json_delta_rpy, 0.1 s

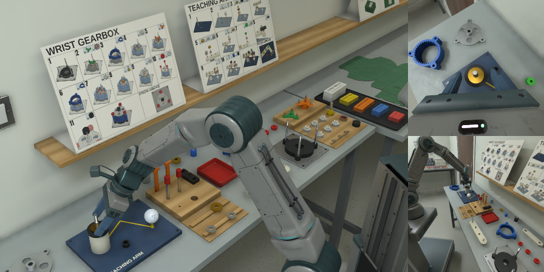R 521 -356 110, 57 1 -82, 1 -100 0, 68. Base. Camera 473 632 989, -21 -82 -54, -97 25 0

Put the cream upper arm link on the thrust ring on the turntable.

{"arm": {"position": {"x": -21.7, "y": -6.0, "z": 0.4}, "rotation": {"roll": -0.5, "pitch": 1.7, "yaw": 1.2}}}
